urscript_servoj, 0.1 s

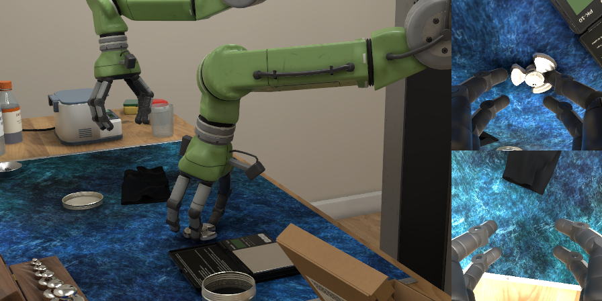R joints 43 -6 43 52 145 121 86, 382 -438 96, -3 17 -98, 98 18 0, 66, tips 18 -41 147, 18 41 147, -18 41 146, -18 -41 146. L joints -32 -12 10 87 160 84 49, 375 -11 20, 17 -19 -97, 74 67 0, 42, tips 18 28 147, 18 -30 147, -18 -29 147, -18 29 147. Torso joints 825. Camera 707 982 439, -35 -90 -28, -93 37 -2
servoj([0.7421, -0.1024, 0.7581, 0.9092, 2.5280, 2.1055, 1.5071]) # right
rq_move(122) # right
set_thumb([0.018, -0.041, 0.147]) # right
set_index([0.018, 0.041, 0.147]) # right
set_middle([-0.018, 0.041, 0.146]) # right
set_ring([-0.018, -0.041, 0.146]) # right
servoj([-0.5665, -0.2052, 0.1764, 1.5105, 2.7937, 1.4623, 0.8624]) # left
rq_move(171) # left
set_thumb([0.018, 0.028, 0.147]) # left
set_index([0.018, -0.030, 0.147]) # left
set_middle([-0.018, -0.029, 0.147]) # left
set_ring([-0.018, 0.029, 0.147]) # left
set_torso([0.825])

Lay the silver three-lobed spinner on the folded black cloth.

rq_move(121) # right
set_ring([-0.018, -0.042, 0.147]) # right
servoj([-0.5672, -0.2051, 0.1757, 1.5098, 2.7932, 1.4591, 0.8640]) # left
rq_move(212) # left
set_thumb([0.018, 0.020, 0.147]) # left
set_index([0.018, -0.023, 0.146]) # left
set_middle([-0.018, -0.022, 0.146]) # left
set_ring([-0.018, 0.022, 0.146]) # left
